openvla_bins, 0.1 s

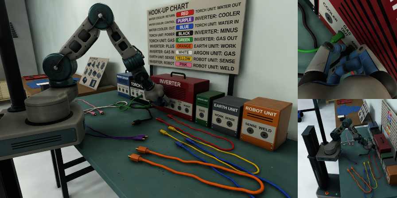R 78 25 1075, 46 55 69, 76 16 -63, 19, tips 0 -19 159, -13 0 126, 0 19 158, 23 0 96. Base. Camera 391, -2 -96 -28

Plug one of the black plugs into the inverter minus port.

129 127 128 128 128 128 6 128 130 127 127 128 127 128 128 128 128 128 128 128 128 128
